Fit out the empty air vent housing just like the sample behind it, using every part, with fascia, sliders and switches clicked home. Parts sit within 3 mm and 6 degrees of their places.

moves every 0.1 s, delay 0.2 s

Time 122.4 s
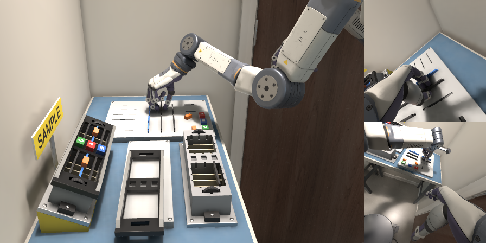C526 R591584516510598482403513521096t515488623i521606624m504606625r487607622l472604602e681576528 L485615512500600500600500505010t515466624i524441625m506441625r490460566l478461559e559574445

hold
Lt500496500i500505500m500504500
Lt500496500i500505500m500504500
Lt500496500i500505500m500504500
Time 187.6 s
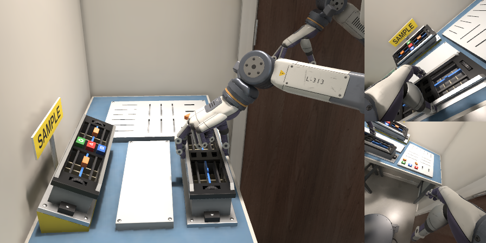C526 R591584516510598482403513521096t515488623i521606624m504606625r487607622l472604602e681576528 L514604422500600500600500506082t515502625i524405626m507404625r490457556l478458551e607552375

hold
L500502500
L500505500
L501507500
L501509500
L501511500
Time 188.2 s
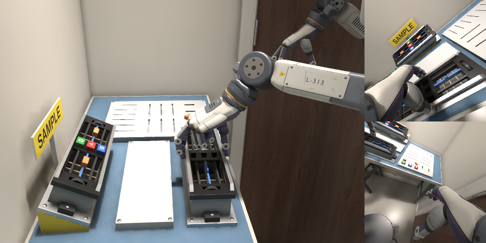C526 R591584516510598482403513521096t515488623i521606624m504606625r487607622l472604602e681576528 L514604422500600500600500506082t515502625i524405626m507405625r490457556l478458551e607552375

L501513500
L501513500t502469500i499514501m500513500
hold
L501512499
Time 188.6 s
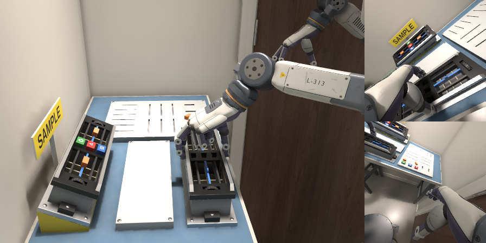C526 R592584516509598482403513521096t515488623i521606624m504606625r487607622l472604602e681576528 L514604422499600500600501506083t514503625i524405626m506405625r490457556l478458551e607553376

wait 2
L501508499
L501504499
L501501499
L501498500
L501497500
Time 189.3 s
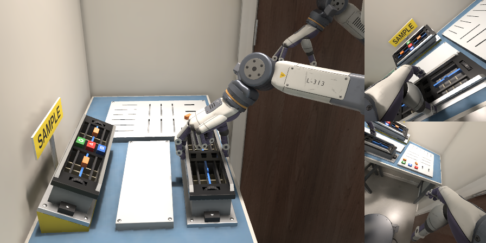C526 R592584516509598482403513521096t515488623i521606624m504606625r487607622l472604602e681576528 L514604422499600500600501506082t514502625i523405626m506405625r490457556l478458551e607553376

hold
hold
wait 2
Lt500485501i500508501m500507500
Lt499500500i500500501m500501500
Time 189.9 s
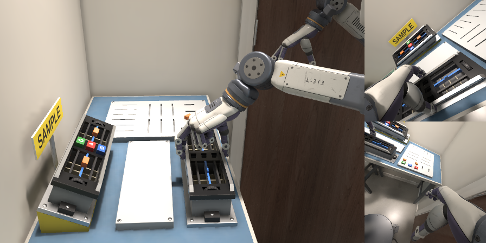C526 R591584516510598482403513521096t515488623i521606624m504606625r487607622l472604602e681576528 L514604422500600500600500506082t514501625i524404626m507404625r490457556l478458551e608553375

Lt500502500i500498500m500498500
Lt500504500i500496500m500496500
Lt501505499i500495499m500493500r500501502l500501501
Lt501505499i500495499r500503503l501503503
Lm500497500r500501505l500501504
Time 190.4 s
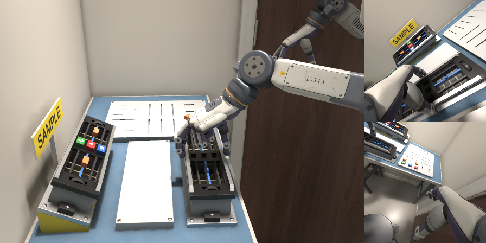C526 R591584516510598482403513521096t515488623i521606624m504606625r487607622l472604602e681576528 L515603422500600500600500506090t514505625i524400626m507401625r490457556l478458551e608552375

L500501500i500499500r500501503l500501503
Lr500500502l501501506
Lr500499504
Lr500500504
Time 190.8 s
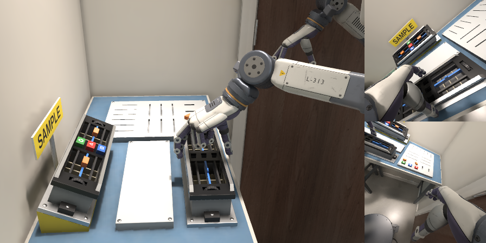C526 R591584516510598482403513521096t515488623i521606624m504606625r487607622l472604602e681576528 L515604422500600500600500506096t515509624i524397625m507396625r490459561l478460555e608552375

Lr500500502
Lr500500502
L500499500r500501501
L500494500
L500489500r500501501
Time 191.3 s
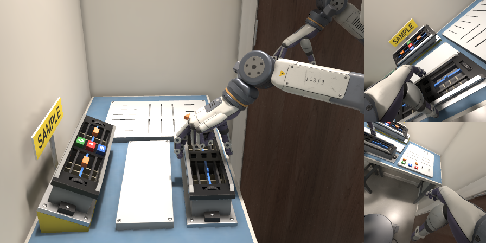C526 R591584516510598482403513521096t515488623i521606624m504606625r487607622l472604602e681576528 L515604422500600500600500506096t515509624i524397625m507396625r490459565l479461559e607552375

L500486500e496494494
L500486499e496494493
L500490499e497496496
Le499499499
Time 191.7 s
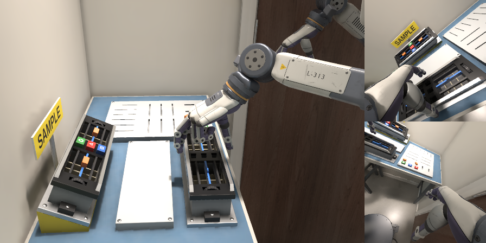C526 R591584516509598482403513521096t515488623i521606624m504606625r487607622l472604602e681576528 L515599422500600500600500506096t515509624i524397625m507396625r490460566l479461559e607551374

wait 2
Li499500500m499502500
Lt500501500i497499500m499517498
Li495498499m498544485
Lt500502499i493498499m500554461
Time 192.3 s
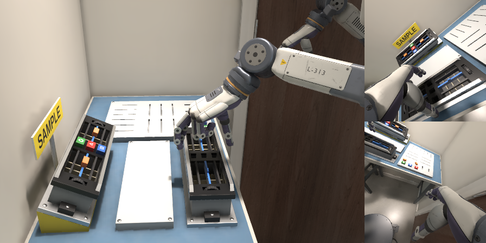C526 R591584516510598482403513521096t515488623i521606624m504606625r487607622l472604602e681576528 L515597422500600500600500506096t515509624i524397625m507397625r490460566l479461559e606550373

Lm501538455
Lm502515467
Lt500501500i499500500
Lm500501495
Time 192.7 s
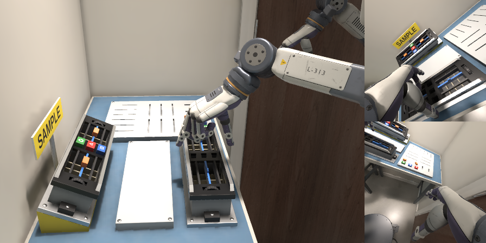C526 R591584516510598482403513521096t515488623i521606624m504606625r487607622l472604602e681576528 L515598422500600500600500506072t515511623i516394624m506453589r490460566l479461559e606550373

hold
L500497503t500484502i499511502
L499490509500502500500t500489501
L497489520500506500500t500487501i500513501
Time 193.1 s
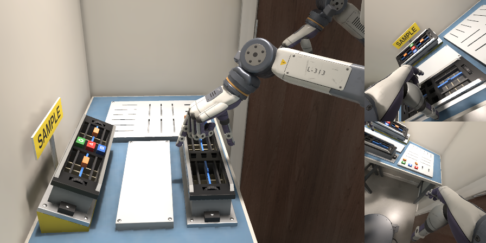C526 R591584516510598482403513521096t515488623i521606624m504606625r487607622l472604602e681576528 L515598422500600500600500506072t515512623i516394624m506456575r490460566l479461559e606550373

L496495533500510500500t500491500i500510500
L495502545500514500500t500489500i500510500
L494504553500516500500t500490500i500510500e462514509
L494505556500517500500t500491500i500510500e457514512
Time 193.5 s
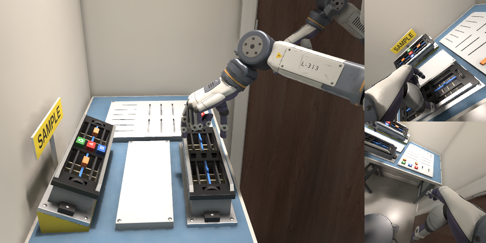C526 R591584516510598482403513521096t515488623i521606624m504606625r487607622l472604602e681576528 L514595429500600500600500499048t515496625i515410626m506456574r490460566l479461559e601552374

L494505557500517500500t500491500i500510500
L494505557500518500500t500491500i500512500
L494504558501518500500t500491500i500512500
L494505558501518500500t500490499i500507499
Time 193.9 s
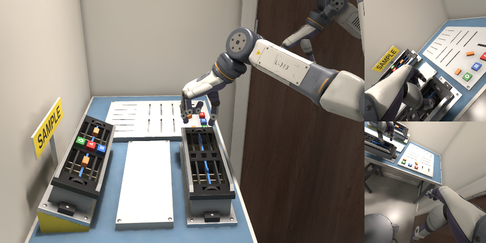C526 R591584516510598482403513521096t515488623i521606624m504606625r487607622l472604602e681576528 L512597451500600500597500476029t515484625i515423626m506456574r490460566l479461559e585558379

L494505558500517500500t500496499i500507499
L494505556500517500500t501483495i503520494m500500498r500499498l500499498
L494505555501517500500t500497499i500505499m500500499r499500500l500499500
L495508547501515500500t501485496i502513496m500500498r500500498l500500499
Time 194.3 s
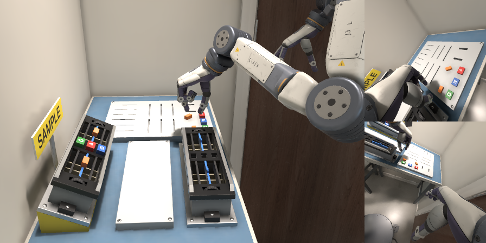C526 R591584516510598482403513521096t515488623i521606624m504606625r487607622l472604602e681576528 L509599474500600499588500453013t515474624i515434625m506457574r490460566l479461559e569563389

L496514537501512500500t499506502i498489503m500500501r500500501l500500501
L497519524500508500500
L499523514l500500501
L500519506
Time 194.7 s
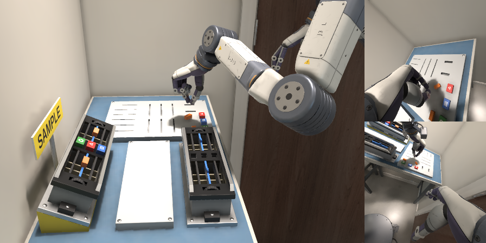C526 R591584516510598482403513521096t515488623i521606624m504606625r487607622l472604602e681576528 L507602493500600499577500436000t516463622i517446623m506457573r490460565l479461558e557566401

L501511502501500500500t500501501
hold
hold
hold
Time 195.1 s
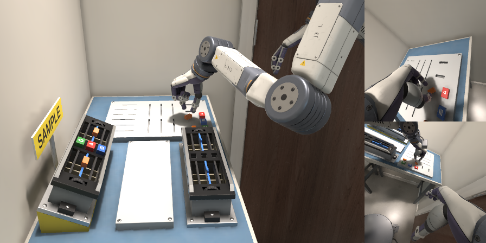C526 R591584516510598482403513521096t515488623i521606624m504606625r487607622l472604602e681576528 L507609497500600500575500433010t515471624i515436625m506456574r490460566l479461559e557568405

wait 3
L500505499500502500500
L499511499500503500500
L499514499
L500513500
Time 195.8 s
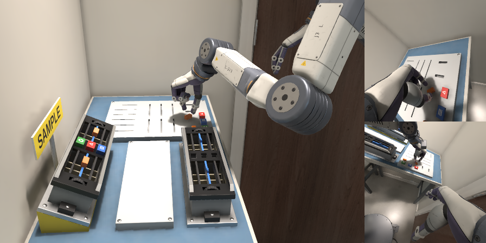C526 R591584516510598482403513521096t515488623i521606624m504606625r487607622l472604602e681576528 L507610497500600500574500432010t515471625i515436625m506456574r490460566l478461559e558567404

L501508500
L500504500
hold
Lt500494500i500505500
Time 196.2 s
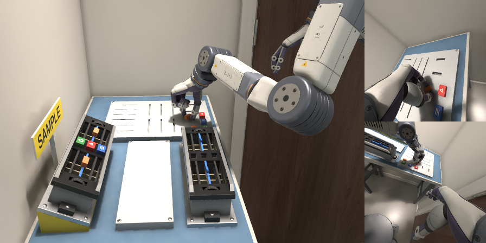C526 R591584516510598482403513521096t515488623i521606624m504606625r487607622l472604602e681576528 L507615497500600500573500431010t515471625i515436625m506456574r490460566l478461559e558568404

hold
Lt500494500i500505500
Lt500494500i500505500
Lt500494500i500505500
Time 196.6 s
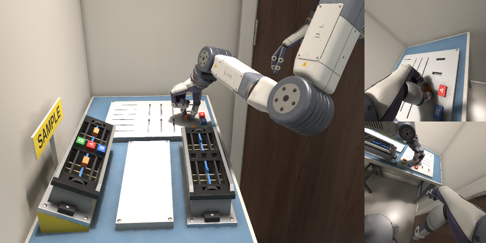C526 R591584516510598482403513521096t515488623i521606624m504606625r487607622l472604602e681576528 L507615497500600500573500431003t515467625i515440626m506456574r490460566l478461559e558568404

Lt501496498i501504498
L500500500t501492496i501509496m500500498r500500498l500500498
Lt501487495i502513495m500500497r500500497l501500497
Li502512496m500500497
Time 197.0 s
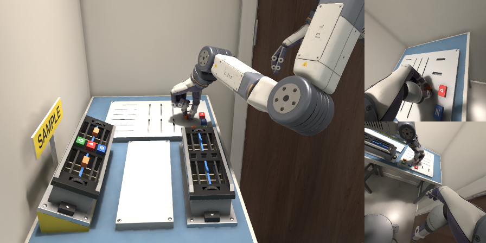C526 R591584516510598482403513521096t515488623i521606624m504606625r487607622l472604602e681576528 L507615497500600500573500431001t515465625i516441626m506456574r490460566l478461559e558568404

Lt502487496m500500497r500500497l501499497
Lm500500497r500500497
Lm500500497l500500498
Lm500500497r500500497l500500498
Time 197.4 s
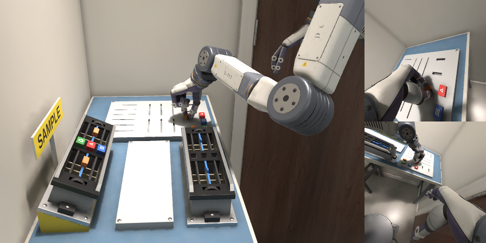C526 R591584516510598482403513521096t515488623i521606624m504606625r487607622l472604602e681576528 L507615497500600500573500431000t515464624i516442625m506456570r490460562l479460556e558568404

hold
L500495500m500500497r500499497l500499498
L500485500
L500476500m500500497l500499498
L500471499r499499499
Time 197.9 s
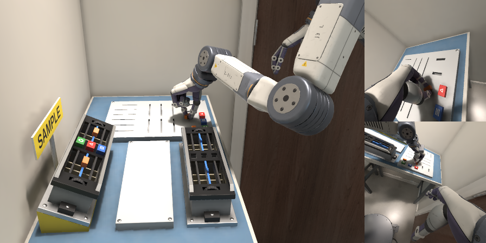C526 R591584516510598482403513521096t515488623i521606624m504606625r487607622l472604602e681576528 L507614497500600500573500431000t515464624i516442625m507456567r490459558l479460553e558568404

L500471496
L501473489500498500500m500499498r500499499e493490490
L502479483500496499500
L502487478500494500500
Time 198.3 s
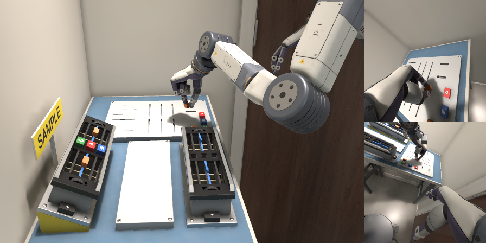C526 R591584516510598482403513521096t515488623i521606624m504606625r487607622l472604602e681576528 L507604496499600500573500432000t515464624i516442625m507456564r490458557l478459551e555566403

L502494481500495500500
L502498489500497500500
hold
hold
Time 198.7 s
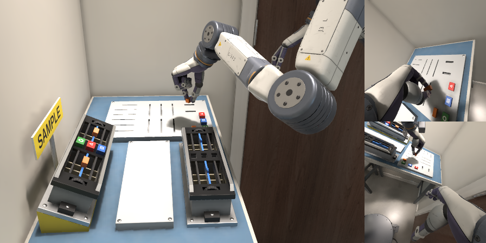C526 R591584516510598482403513521096t515488623i521606624m504606625r487607622l472604602e681576528 L508598489500600500577500436001t515464624i516442625m507455562r490458556l478459551e557563397

L499500501
hold
hold
L501500490500497500500
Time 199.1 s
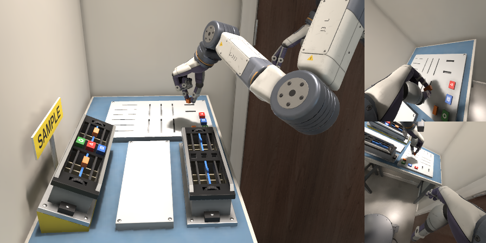C526 R591584516510598482403513521096t515488623i521606624m504606625r487607622l472604602e681576528 L508597488500600500578500437001t515464624i516442625m507455562r490458556l478459551e557563396

L502500479500495500500
L504499466500492500500
L505499458500489500500
L506499450500487500500
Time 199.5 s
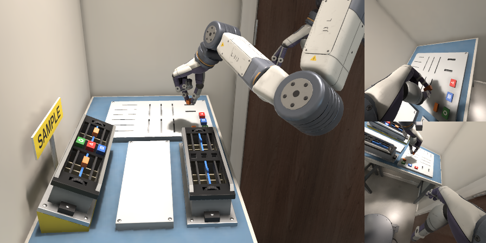C526 R591584516510598481403513521096t515488623i521606624m504606625r487607622l472604602e681576528 L508597484500600500580500440001t515464624i516442625m507455562r490458556l478459551e559562394

L506499446500486500500
L506499444499486500500
L506499443499485501500
L505499443499485501500
